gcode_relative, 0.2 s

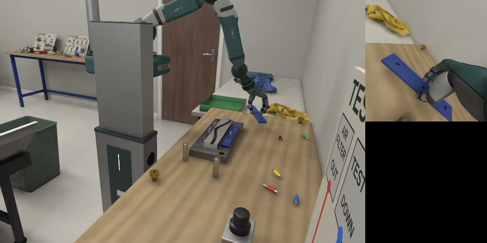R 309 -503 89, -1 -1 -100, 43 -90 1, 30, tips 15 23 124, 20 68 125, 4 68 126. Base. Camera -943 -670 490, 85 39 -36, 43 -90 4

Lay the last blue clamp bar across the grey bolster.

G91 G1 X-19.5 Y11.7 Z7.0 A-0.3 B0.6 C-1.1 S14.8
